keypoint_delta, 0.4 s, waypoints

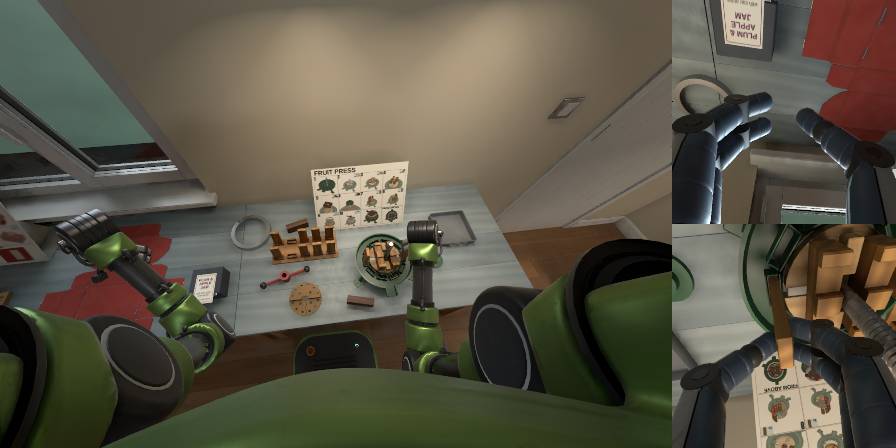R 280 772 363, -15 96 24, -98 -11 -15, 6, tips 0 -12 144, 12 11 146, -12 11 146. L -599 635 258, -3 98 18, -99 0 -17, 20, tips 0 19 146, 12 -18 147, -12 -17 146. Base. Head -6 59. Camera 950, 0 86 51, 100 0 0

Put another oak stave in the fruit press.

R500512500494499499506501501t500518492i500482491m500484493 L500500500t500500500i500499499m500499500 B500500500
